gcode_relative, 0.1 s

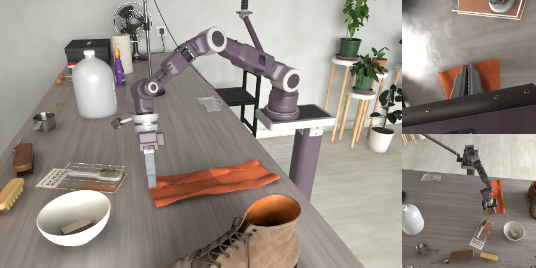R 612 255 17, 0 37 -93, 0 -93 -37, 3. Camera 631 966 510, -19 -88 -44, -98 22 0

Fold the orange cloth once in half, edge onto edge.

G91 G1 X0.0 Y0.0 Z2.0 A0.0 B0.0 C0.0 S21.9
